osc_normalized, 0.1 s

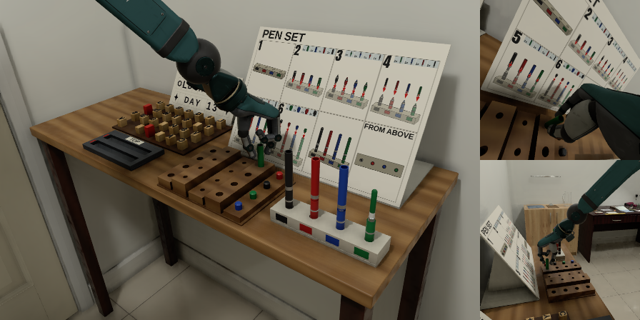R 690 -50 867, 0 0 -100, 99 -10 0, 8, tips 15 30 125, 15 62 126, 6 44 74. Camera 322 -692 1257, 39 78 -48, 88 -48 -7

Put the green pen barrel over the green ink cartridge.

[0.000, 0.000, 0.000, 0.000, 0.000, 0.000, 0.98, 0.000, 0.015, 0.000, 0.000, -0.022, 0.000, 0.000, 0.000, 0.000]
